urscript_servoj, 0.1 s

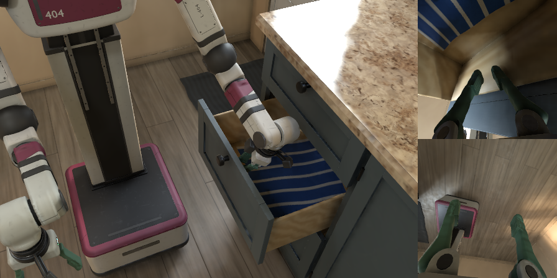R joints 26 -2 72 0 -97 8, 467 -212 694, 0 0 -100, 0 -100 0, 100. L joints 12 20 57 35 -93 52, 288 339 586, -34 -29 -89, 86 -48 -16, 18. Torso joints 712. Camera 913 -46 1506, -61 27 -74, 39 92 1
servoj([0.4603, -0.0337, 1.2535, -0.0016, -1.6914, 0.1458]) # right
rq_move(0) # right
servoj([0.2097, 0.3474, 0.9881, 0.6167, -1.6176, 0.9143]) # left
rq_move(208) # left
set_torso([0.712])

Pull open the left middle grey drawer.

servoj([0.4607, -0.0315, 1.2520, 0.0016, -1.6908, 0.1454]) # right
servoj([0.1945, 0.3169, 1.0361, 0.5881, -1.6325, 0.9472]) # left
